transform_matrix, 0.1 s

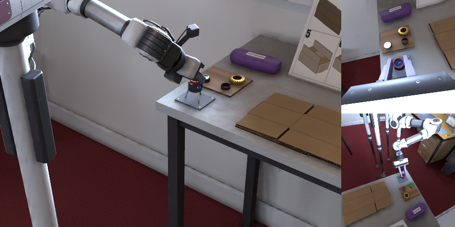R 673 -254 71, 70 -19 -69, -26 -96 0, 29. Base. Camera -542 -717 785, 77 34 -54, 40 -92 -1
matrix: 0.668 -0.263 0.697 0.673 -0.181 -0.965 -0.191 -0.254 0.722 0.001 -0.692 0.071; gripper: 0.029
base: 0.000 0.000 0.000

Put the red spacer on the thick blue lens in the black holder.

matrix: 0.604 -0.265 0.752 0.671 -0.164 -0.964 -0.208 -0.253 0.780 0.002 -0.626 0.067; gripper: 0.022
